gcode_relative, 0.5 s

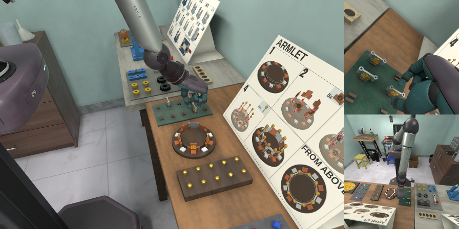R 555 116 37, 0 0 -100, 100 0 0, 10, tips 15 29 125, 15 65 125, 7 43 74, -10 40 66, -21 39 60. Base. Camera 357 -486 525, 15 75 -64, 97 -24 -7

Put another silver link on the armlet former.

G91 G1 X0.0 Y-0.1 Z-6.2 A0.2 B0.2 C0.3 S1.7
M100 (thumb) -0.1 5.9 0.0
M100 (index) 0.1 -5.1 0.1
